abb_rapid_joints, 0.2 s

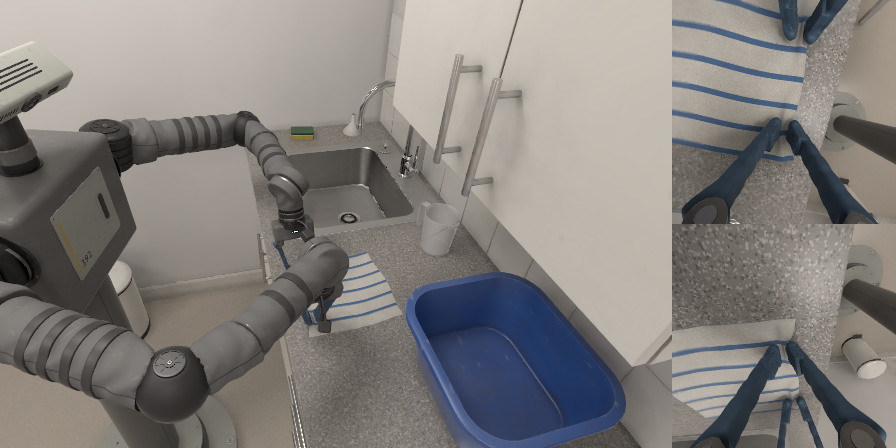R joints 86 21 -92 81 -108 92 -80, 558 -6 16, -10 24 -96, -93 -36 0, 9. L joints 79 44 -84 111 -125 91 -30, 508 124 16, 10 -24 -97, -93 -36 0, 9. Camera 603 -638 814, 0 78 -63, 100 3 4
T_ROB_R: MoveAbsJ [85.9,20.8,-91.7,81.4,-108.5,91.7,-79.6], vmax, fine, tool0;
T_ROB_R: g_MoveTo 8.9;
T_ROB_L: MoveAbsJ [78.9,44.1,-83.8,110.6,-124.6,91.2,-30.0], vmax, fine, tool0;
T_ROB_L: g_MoveTo 9.1;

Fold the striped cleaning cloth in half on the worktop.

T_ROB_R: MoveAbsJ [85.8,19.6,-92.1,79.2,-108.3,91.9,-80.6], vmax, fine, tool0;
T_ROB_R: g_MoveTo 9.6;
T_ROB_L: MoveAbsJ [78.7,43.9,-83.9,109.2,-124.4,90.8,-31.0], vmax, fine, tool0;
T_ROB_L: g_MoveTo 6.1;
